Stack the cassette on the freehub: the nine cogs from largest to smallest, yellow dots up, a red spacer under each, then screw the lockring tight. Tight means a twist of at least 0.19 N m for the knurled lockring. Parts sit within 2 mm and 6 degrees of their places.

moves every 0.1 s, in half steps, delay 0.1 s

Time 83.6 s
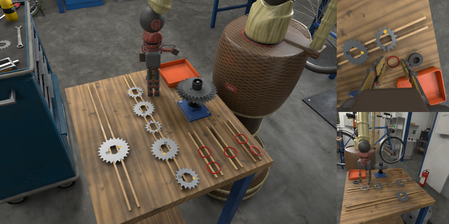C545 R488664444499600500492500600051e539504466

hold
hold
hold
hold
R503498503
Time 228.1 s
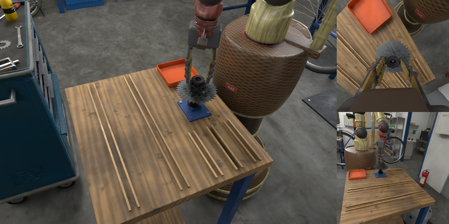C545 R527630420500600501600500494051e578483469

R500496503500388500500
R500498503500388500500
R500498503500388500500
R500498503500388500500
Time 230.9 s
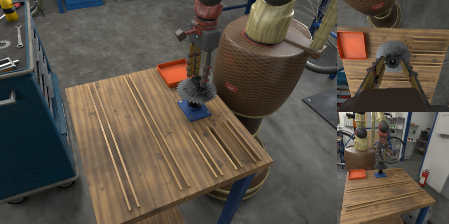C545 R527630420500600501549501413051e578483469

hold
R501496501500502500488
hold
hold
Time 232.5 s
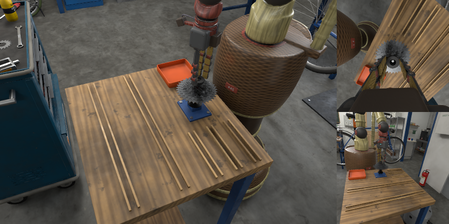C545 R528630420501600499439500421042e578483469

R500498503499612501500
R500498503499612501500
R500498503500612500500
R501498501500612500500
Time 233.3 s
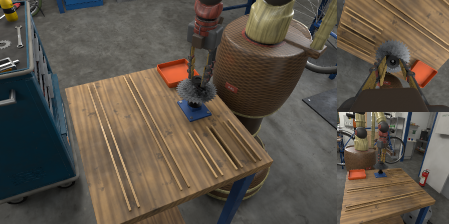C545 R528630419499600500422500562042e578483469

R499498501499614501500
R499498501499614501500
R499498501499612501500
R499498501500612500500
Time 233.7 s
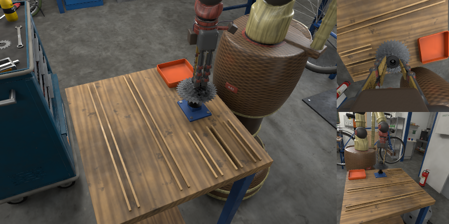C545 R527630419499600500490500599042e578483469

R499498501499612501500
R499498501499612501500
R500498503499612501500
R500498503499612501500
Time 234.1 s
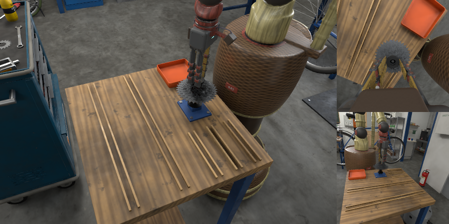C545 R527630419499600501563500577042e578483469

R500498503499612501500
R499498501499612501500
R499498501499612501500
R499498501499610501500
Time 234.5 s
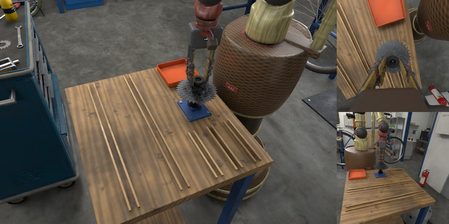C545 R527630420500600501600500509042e578483469

R500498503499596501500
R500498503499574501514
R500498503500542500509
R500498503500516500500
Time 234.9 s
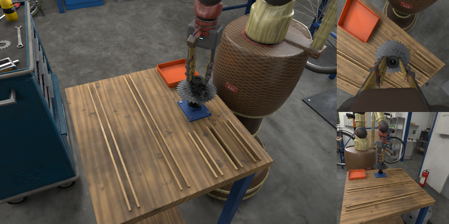C545 R527630420500600500587500450042e578483469

hold
hold
hold
R500496503500492500500
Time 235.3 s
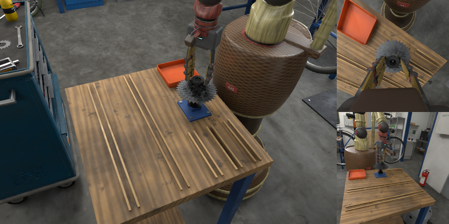C545 R527630420500600501585500448051e578483469

R500498503500456500500
R500498503500416500500
R500498503500392500500
R500496503500388500500
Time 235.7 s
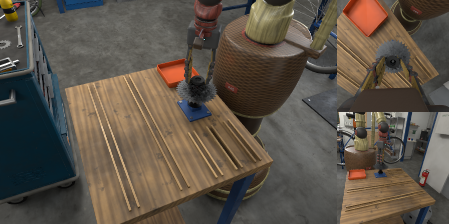C545 R527630420500600501599500484051e578483469

R500496503500388500500
R501496501500388500500
R501498501500388500500
R500498503500388500500
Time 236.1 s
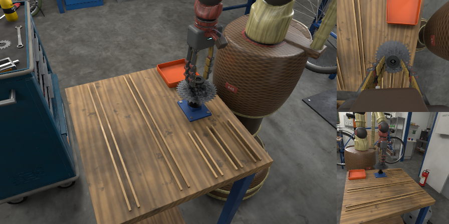C545 R527630419499600501581500559051e578483469

R500498503500388500500
R500496503500388500500
R500496503500388500500
R500496503500390500500
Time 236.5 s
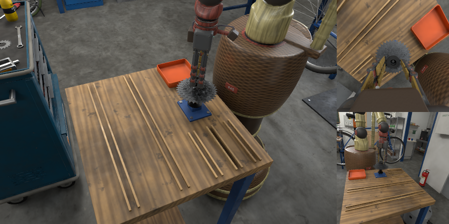C545 R527630419499600500514500599051e578483469

R500498503500390500500
R500498503500388500500
R501498504500388500500
R501496504500388500500
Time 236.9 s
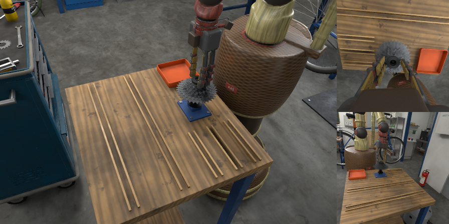C545 R527630419499600499440500580051e578483469

R500496503500388500500
R500498503500388500500
R500498503500388500500
R500498503500388500500
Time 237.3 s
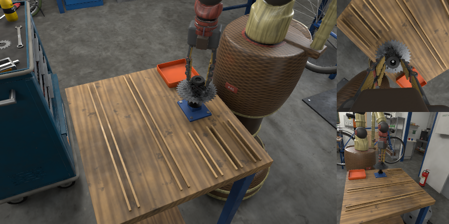C545 R528630419500600499401500514051e578483469

R499496501500388500500
R499496501500388500500
R500496503500388500500
R500498503499388501500
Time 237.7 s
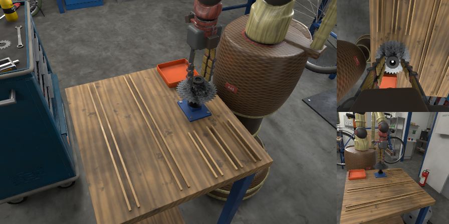C545 R528630420501600499421500439051e578483469

R500498503499388501500
R500498503500388500500
R500496503500388500500
R500496503500392500500
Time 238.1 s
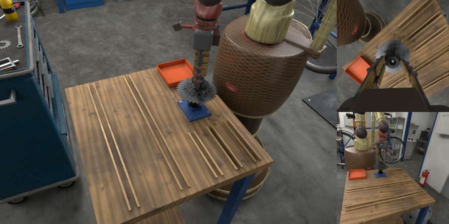C545 R528630420501600500488500401051e578483469

R500496503500406500500
R501498504500426500500
R500498503500458500500
hold
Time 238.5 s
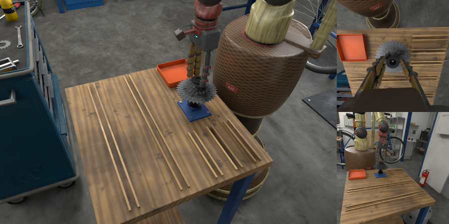C545 R527630420501600501547500412051e578483469

hold
hold
R501496501499500501500
R501494501499500501488
hold
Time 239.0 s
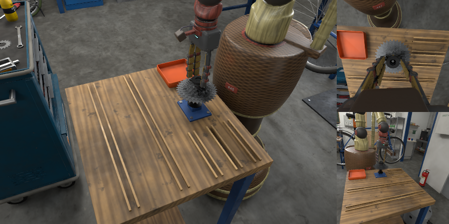C545 R527630420500600500549500413051e578483469

hold
hold
hold
hold
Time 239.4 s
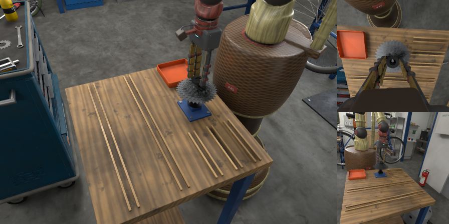C545 R527630420500600500549500413042e578483469

R500498503500508500500
R500496503500544500496
R500496503499584499500
R500496503499606499500
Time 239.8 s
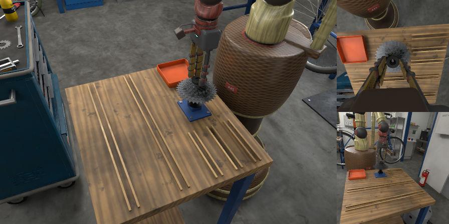C545 R527630420500600500531500405042e578483469

R500498503500610500500
R501498501500612500500
R501498501500612500500
R501498501499612499500
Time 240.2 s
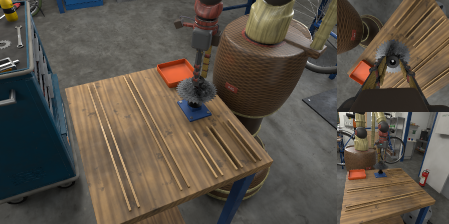C545 R528630420500600500455500411042e578483469

R501498501499612499500
R501498501500612500500
R501498501500612500500
R501498501499612501500
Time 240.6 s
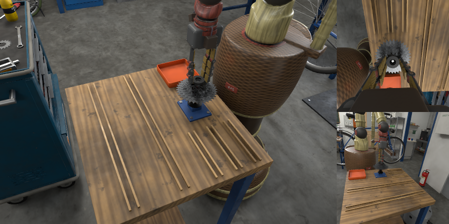C545 R528630420500600500405500469042e578483469

R501498501497612500500
R501498501499612501500
R501496501500612500500
R500496500499612499500
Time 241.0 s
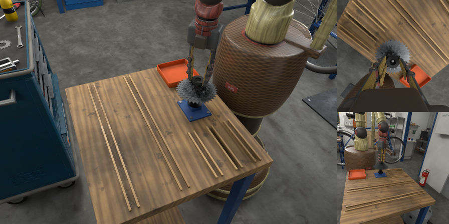C545 R528630419499600500411499546042e578483469

R500496503499612499500
R500496503499612501500
R500496503499612501500
R499496501499612501500
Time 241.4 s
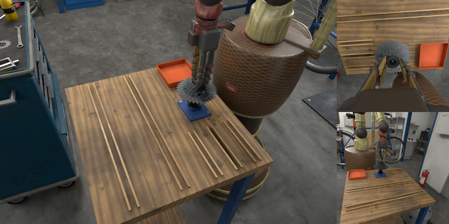C545 R527630419499600500470499595042e578483469

R499496501499612499500
R499496501497612500500
R499496501499612501500
R500496503499612501500
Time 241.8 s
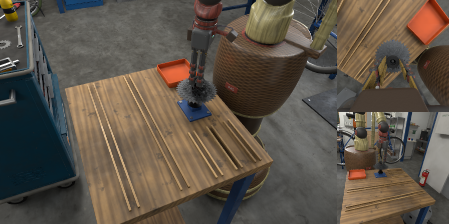C545 R527630419500600501547500589042e578483469

R500496503499612501500
R500498503499612501500
R500498503500612500500
R500498503500612500500
